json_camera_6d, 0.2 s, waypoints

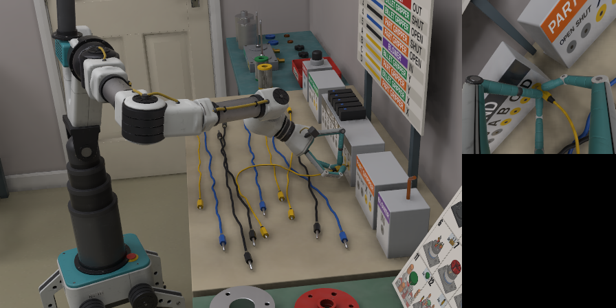R 325 44 1738, 85 49 20, -52 84 16, 5, tips 0 1 155, 12 5 166, -12 7 165. Base. Camera 877, -6 -89 -45
{"arm": {"position": [0.325, 0.044, 1.738], "rotation": [0.090, 0.246, -0.965, -0.525, 0.835, 0.164], "gripper": 0.005, "thumb": [0.000, 0.001, 0.155], "index": [0.012, 0.005, 0.166], "middle": [-0.012, 0.007, 0.165]}, "base": [0.000, 0.000, 0.000]}

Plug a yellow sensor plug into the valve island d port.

{"arm": {"position": [0.331, 0.040, 1.739], "rotation": [0.091, 0.247, -0.965, -0.523, 0.836, 0.164], "gripper": 0.000, "thumb": [0.000, 0.000, 0.158], "index": [-0.009, -0.005, 0.151], "middle": [0.009, -0.005, 0.152]}, "base": [0.000, 0.000, 0.000]}
